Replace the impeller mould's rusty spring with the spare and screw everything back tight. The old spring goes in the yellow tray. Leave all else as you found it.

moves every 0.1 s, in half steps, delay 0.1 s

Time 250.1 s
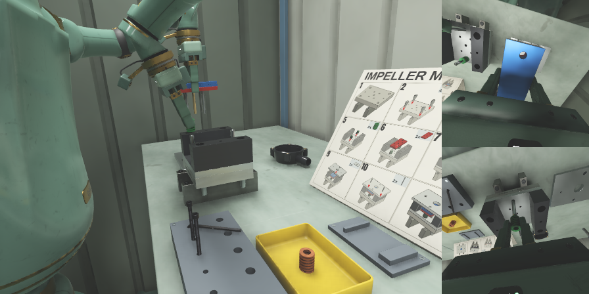C516 R481528399532594510469500595020e502461335 L479513446500600500469500595056e418471484

hold
hold
R499502497
R499506497
R501508498
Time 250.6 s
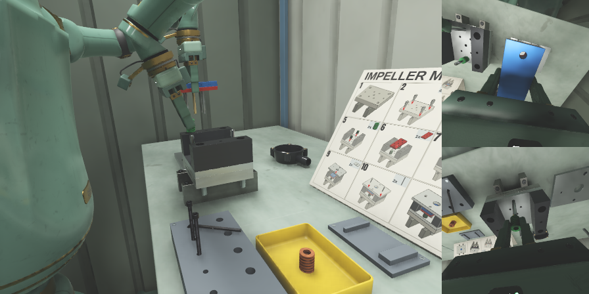C516 R481529399532594510469500595020e502461335 L479513446500600500469500595056e418471484

R500508500
R500508500
R501508498
R499508497
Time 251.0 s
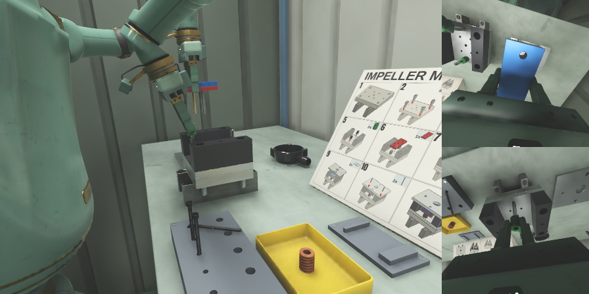C516 R481530399532594510469500595020e502462335 L479513446500600500469500595056e418471484

R499510497
R499514497
R499514497
R499514497
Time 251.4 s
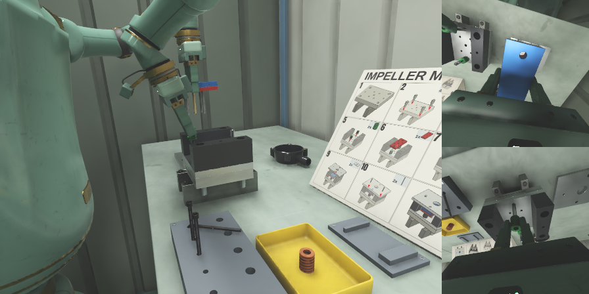C516 R481533399532594511469500595020e502464335 L479513446500600500469500595056e418471484

R499512497
R499508497
hold
hold
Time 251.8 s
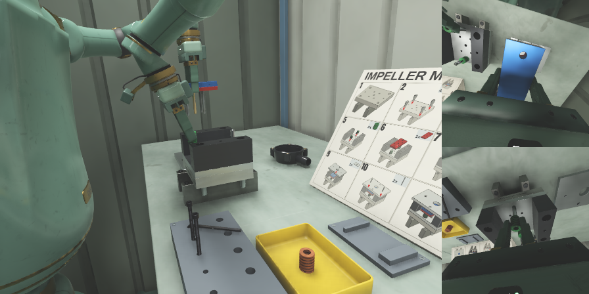C516 R481536399532594511469500595020e503465335 L479513446500600500469500595056e418471484

hold
R499504497
R499510497
R499516497
R497520497
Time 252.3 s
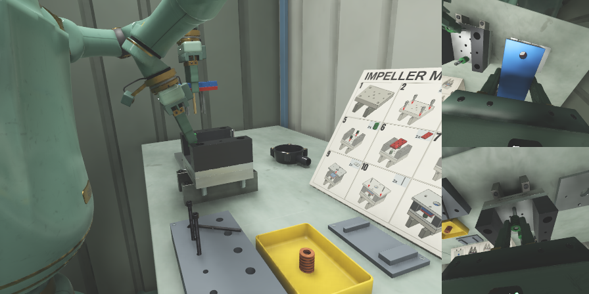C516 R481537399532594511469500595020e503466335 L479513446500600500469500595056e418471484

R497522497
R499524496
R499522496
R499518497
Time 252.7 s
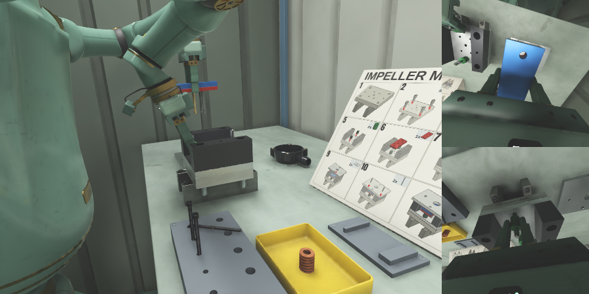C516 R481543399532594511469500595020e502470336 L479513446500600500469500595056e418471484

R499514497
R499510497
R499508497
R501506498
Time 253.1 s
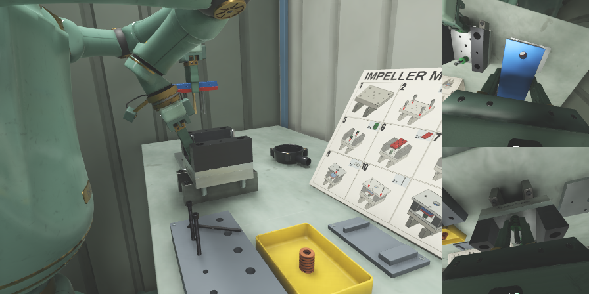C516 R481546399532594511469500595020e502472337 L479513446500600500469500595056e418471484

hold
hold
hold
R501504498500500500515
R501504498500500500512
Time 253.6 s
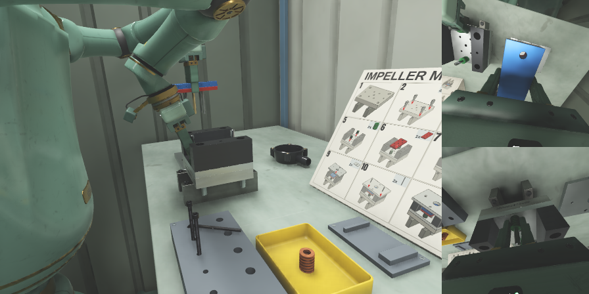C516 R481546399532594511469500595020e502472337 L479513446500600500469500595056e418471483

R501502498
hold
hold
R498496499
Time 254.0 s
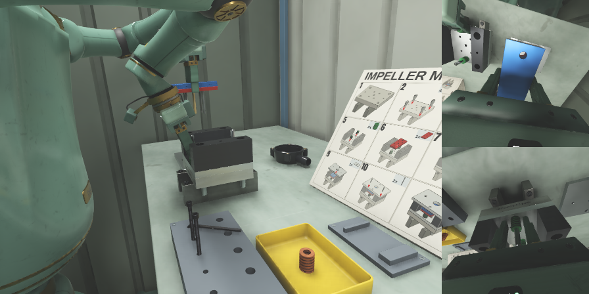C516 R481546399532594511469500595032e502472337 L479513446500600500469500595056e418471484

R498492499
R499486497
R501480498
R500476500
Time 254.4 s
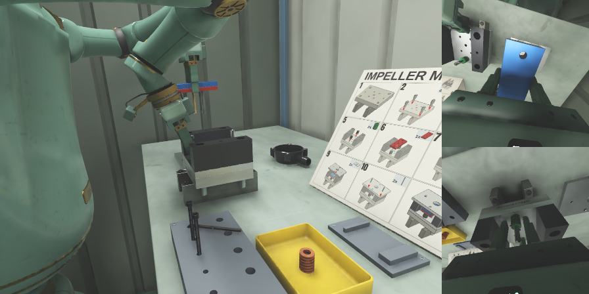C516 R481544399532594511469500595032e502471336 L479513446500600500469500595056e418471484

R498472499
R498466499
R498462499
R498458499
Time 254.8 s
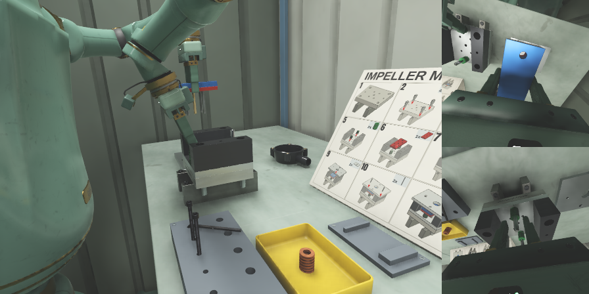C516 R481537399532594511469500595032e503467336 L479513446500600500469500595056e418471484

R499456497
R499450497
R499446496501504503500
R504444493502506507500
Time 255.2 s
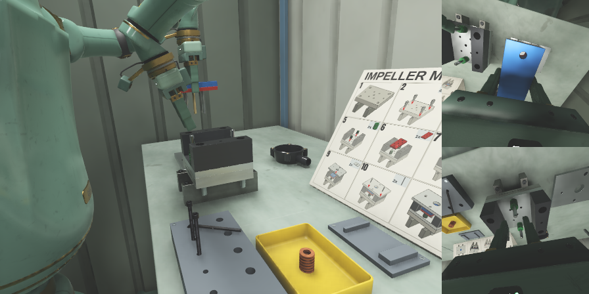C516 R481527399532594511469499595032e502461334 L479513446500600500469500595056e418471484

R510450488503510511500
R514464481504514514500
R521472475505518516500
R529476467507520519500e530516445
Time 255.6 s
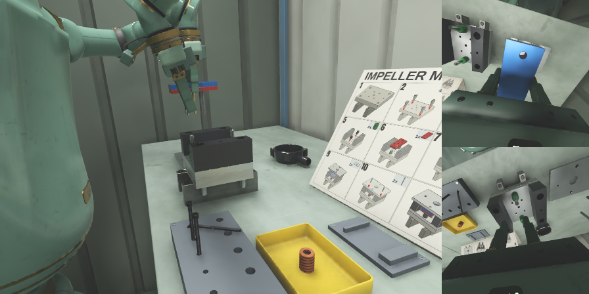C516 R484518396524596511478494597032e505457329 L479513446500600500469500595056e418471484

R539478462506520521500
R549480457506520521500
R552484456507522523500
R550490455507522523500
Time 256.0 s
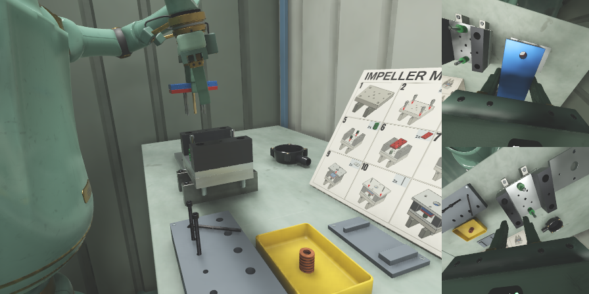C516 R493513388511599513495487599032e512460315 L479513446500600500468500595056e418471483

R548496456507524523500
R544498460507524525500
R542498461507524525500
R539500462509526526500
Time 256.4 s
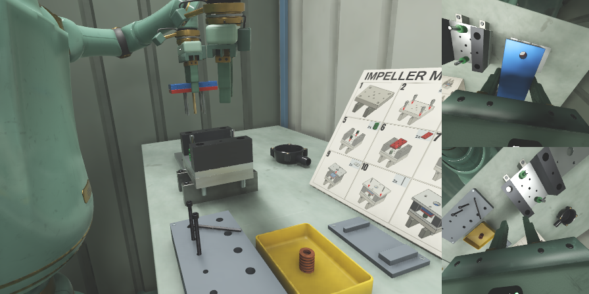C516 R505512377493598520518482597032e516468295 L479513446500600500469500595056e418471483

R539500464509526526500
R541498465509524526500
R541498465509524526500
R538498466507526525500
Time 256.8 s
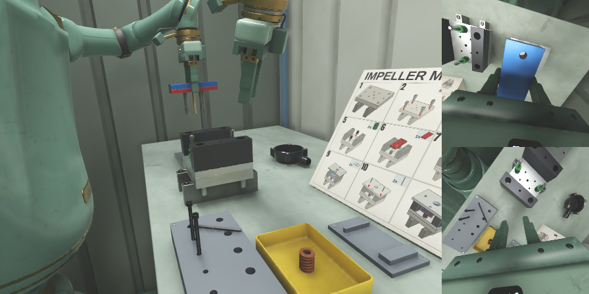C516 R513512371480594528537481591032e516474286 L479513446500600500469500595056e418471483

R537498470507526525500
R536496472509524524500
R534496471507522523500
R531496474507522523500
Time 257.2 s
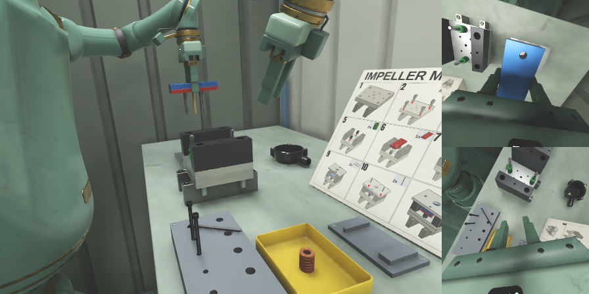C516 R522512363467586539559486580032e514480276 L479513446500600500469500595056e418471483

R528496478507522523500
R526496479506522521500
R521498481507520519500
R518498483507518519500
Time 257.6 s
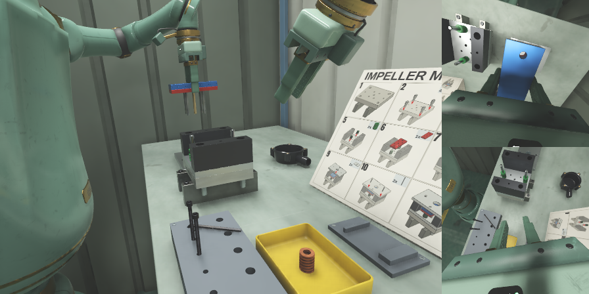C516 R527511359462579548572492569032e513483272 L479513446500600500469500595056e418471483

R517498487507516519500
R516496490505516516500
R509498492503512511500
hold
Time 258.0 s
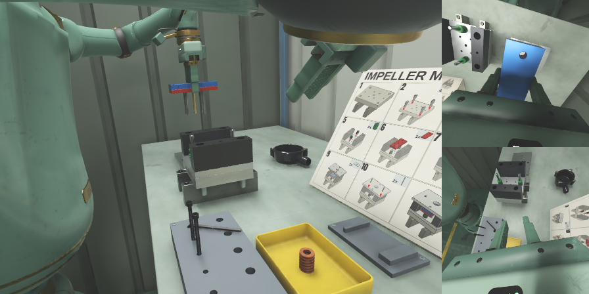C516 R531511356458571557581500559032e512486269 L479513446500600500469500595056e418471483

hold
hold
hold
R499500497500500500538 L500494494
L502494486
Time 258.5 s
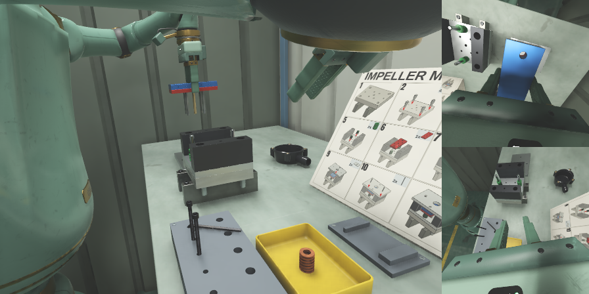C516 R531511356458571557581500559036e512486268 L479513446500600500468500595056e418471483

R500498500 L504496480
R500498500 L505496477
L507496473
L508496469
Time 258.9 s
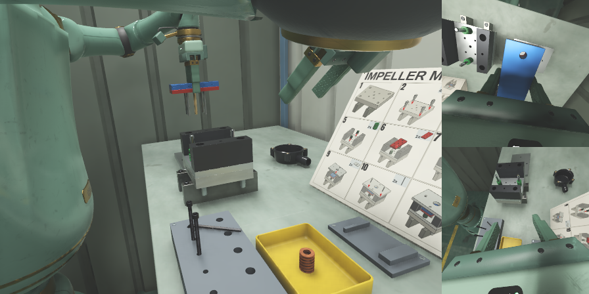C516 R532511356458571557581501559070e512486269 L480513442500600500469500595056e421471483

L509496465
L510496463
L512496462
L513496460
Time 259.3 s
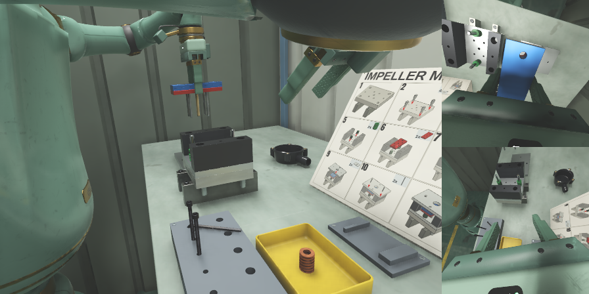C516 R531511356458571557581501559070e512486269 L482513434500600500468500595056e427470481

L513496458e538504485
L513496454
L515496454
L517494453
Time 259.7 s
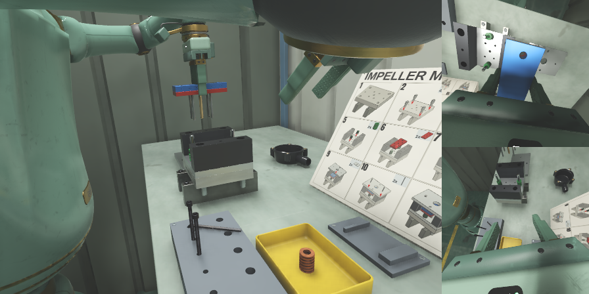C516 R532511356458571557581501559070e512487268 L486513425500600500468500595056e436470477

L515496448
L515498446
L515500448
L514502450
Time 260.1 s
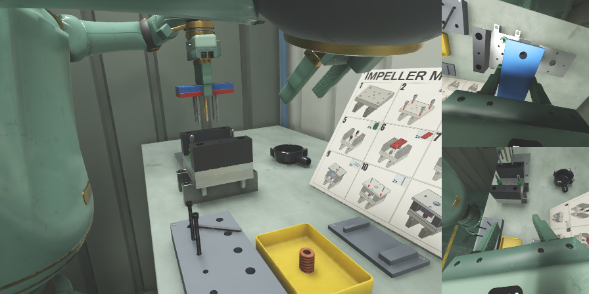C516 R532511356458571557581501559070e512487268 L490513413500600500468500595056e446469471

L512504457
L508508467
L507518479
L504528487
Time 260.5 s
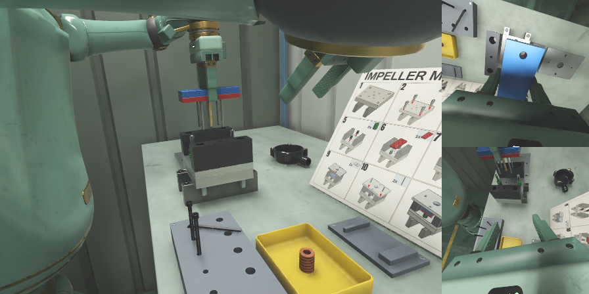C516 R532511356458571557581501559070e512487268 L492516405500600500469500595056e453469466

L501536490
L501538492
L499532497
L498526499
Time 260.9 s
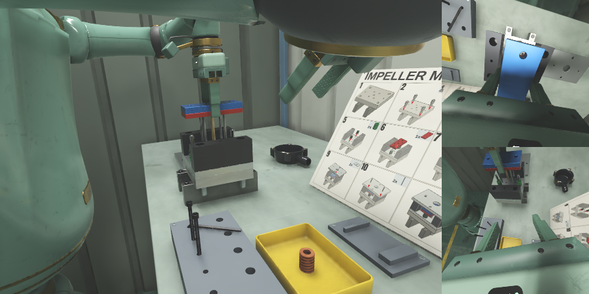C516 R532511356458571557581501559070e512487268 L493524403500600500468500595056e455475464

L497522501
L498520499
L498516499
L498510499
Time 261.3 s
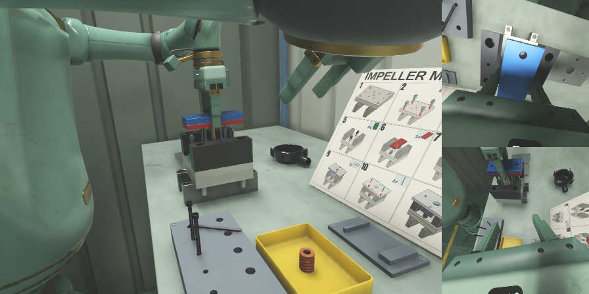C516 R532511356458571557581501559070e512487268 L493530403500600500469500595056e455479464

hold
hold
L498496499
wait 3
L499498502
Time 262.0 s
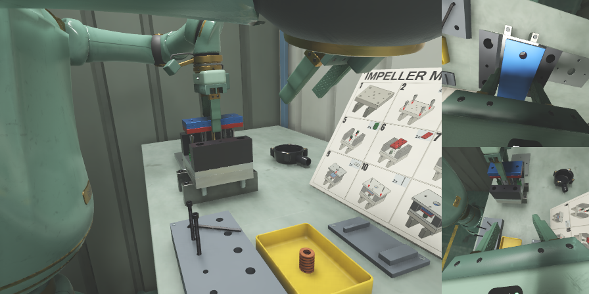C516 R532511356458571557581501559070e512487268 L493532403500600500469500595056e454481464

L499500502
L497502501
L497502501
L498500499
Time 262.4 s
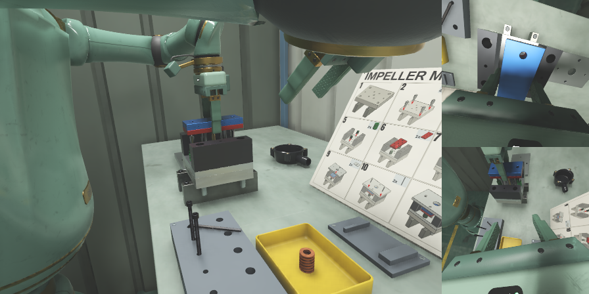C516 R532511356458571557581501559070e512487268 L493533404500600500469500595056e454481465

L498498499
hold
hold
L497496497
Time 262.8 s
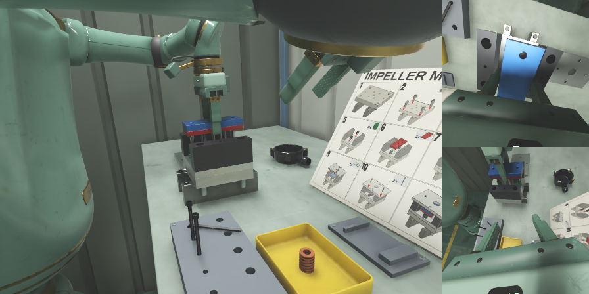C516 R532511356458571557581501559070e512487268 L493533404500600500469500595056e454482465

hold
L497496497
hold
hold
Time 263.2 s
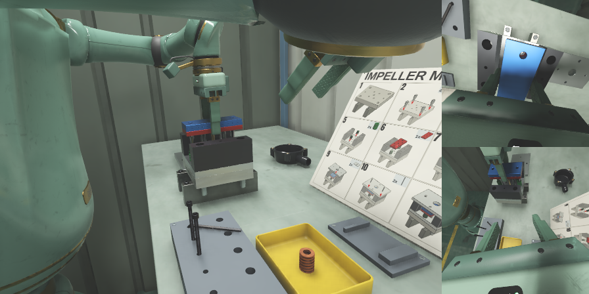C516 R532511356458571557581501559070e512487268 L493533403500600500469500595056e454482465

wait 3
L498498499
hold
hold
L498494499
L498490499
L500490500
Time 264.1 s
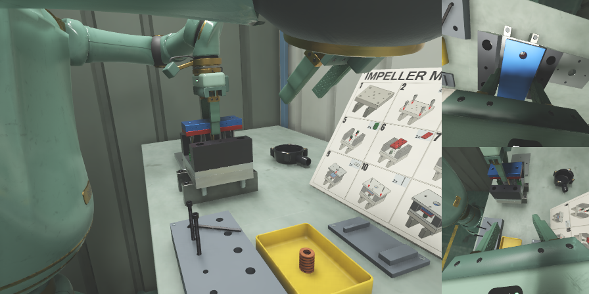C516 R532511356458571557581501559070e512487268 L492533403500600500469500595056e454482465

hold
L498494499
hold
hold
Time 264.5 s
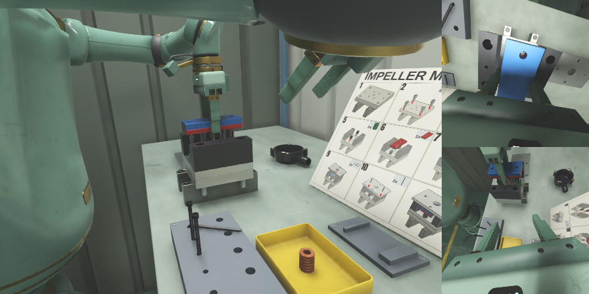C516 R532511356458571557581501559070e512487268 L492532403500600500469500595056e454481465

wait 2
L500496500
L500498500
hold
L499500497
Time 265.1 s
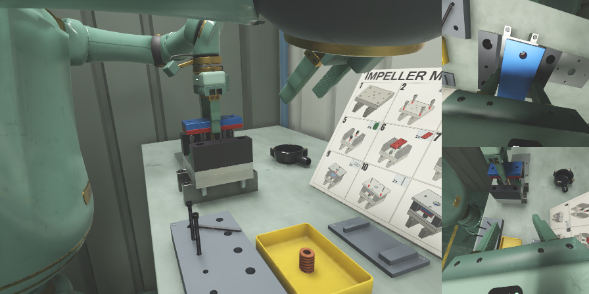C516 R532511356458571557581501559070e512487268 L493533403500600500469500595056e454481465

hold
L498498499
L498498499
L498498499
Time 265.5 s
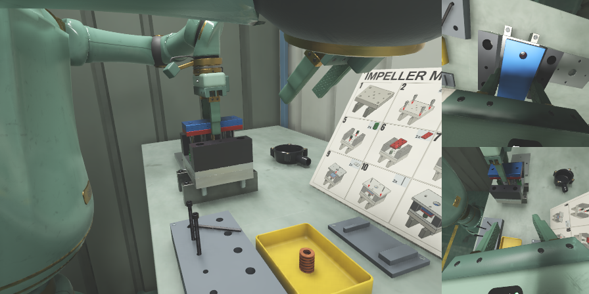C516 R532511356458571557581501559070e512487268 L493533403500600500469500595056e454482464

hold
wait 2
L499498502
L499500502
L498500499
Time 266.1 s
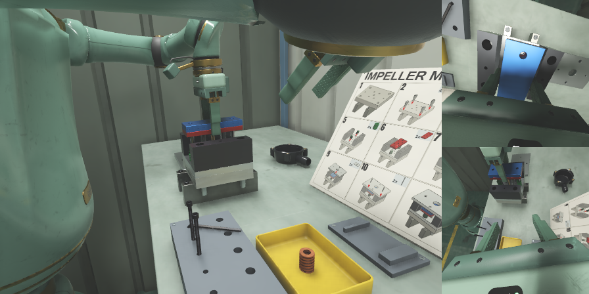C516 R532511356458571557581501559070e512487268 L493534403500600500469500595056e454482465

L498500499
L498502499
L500502500
L498502499
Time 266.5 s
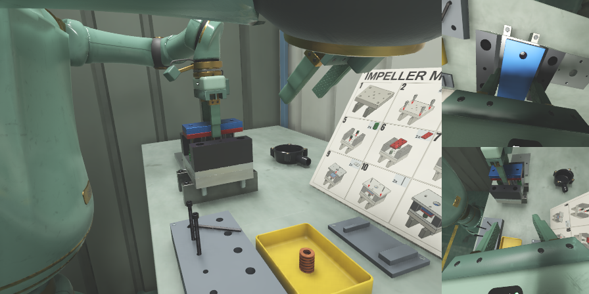C516 R532511356458571557581501559070e512487268 L493535403500600500469500595056e454483465

L498502499
L498502499
L500502500
L498500499
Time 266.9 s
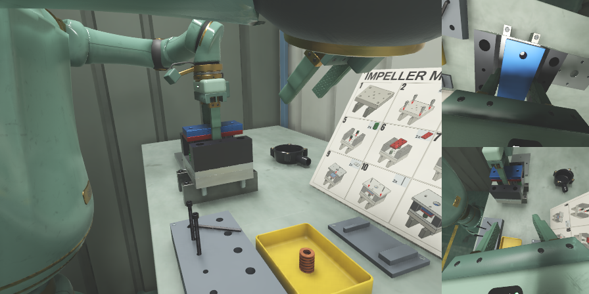C516 R532511356458571557581501559070e512487268 L493536403500600500469500595056e454484464

L498500499
hold
hold
hold
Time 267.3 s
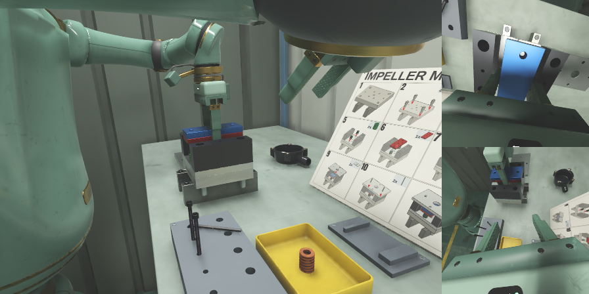C516 R532511356458571557581501559070e512487268 L493537403500600500469500595056e454485464

L498498499
L498502499
L498506499
L500508500
L498508499
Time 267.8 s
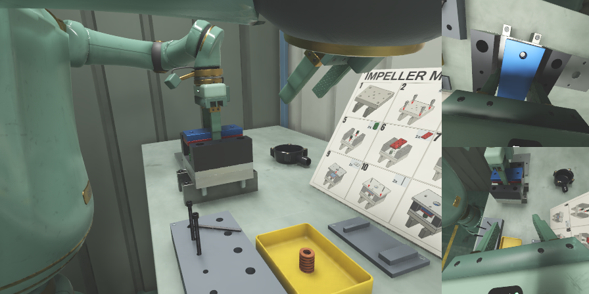C516 R532511356458571557581501559070e512487268 L493539403500600500469500595056e454486464

L498506499
L497506501
L497504501
L497502501
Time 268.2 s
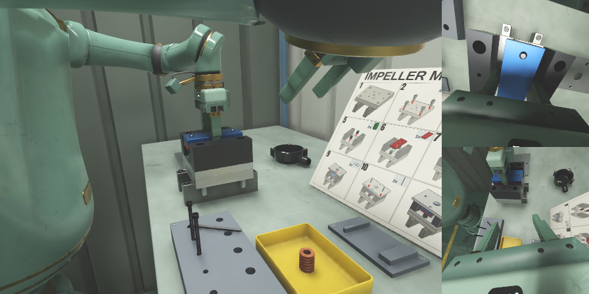C516 R532511356458571557581501559070e512487268 L493542403500600500469500595056e453488464

L497502501
hold
L498498499
L498498499
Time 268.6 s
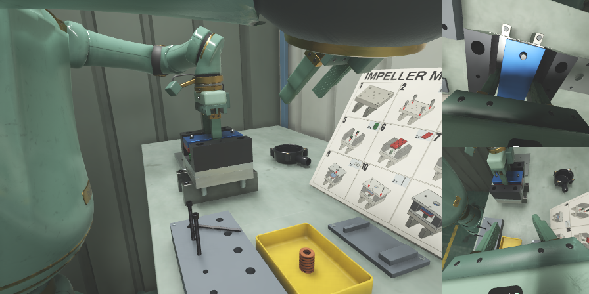C516 R532511356458571557581501559070e512487268 L493542403500600500469500595056e453488464

hold
hold
L497500501500500500515
L497500501500500500504
hold
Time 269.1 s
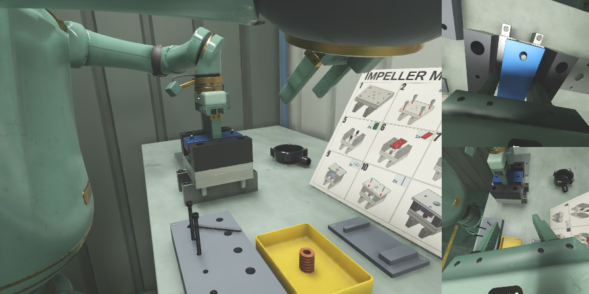C516 R531511356458571557581501559070e512487268 L492543403500600500469500595070e453488464

L500500500
hold
hold
L498498499
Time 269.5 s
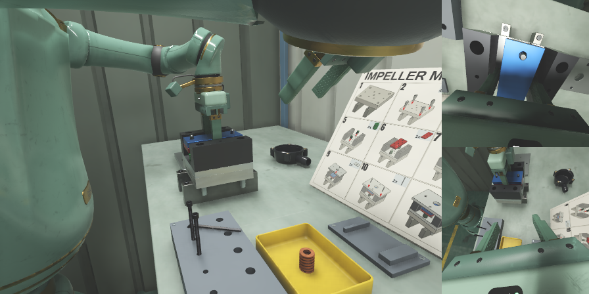C516 R531511356458571557581501559070e512487269 L492543403500600500469500595060e453489464

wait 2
L500490500
L500482500
L500476500
L500472500
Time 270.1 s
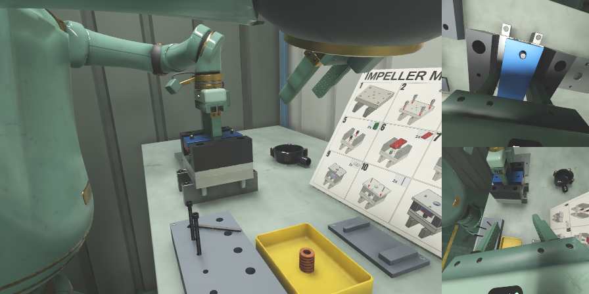C516 R531511356458571557581501559070e512487268 L493541403500600500469500595060e453487464

L498468499
L498466499
L495464503
L493464508
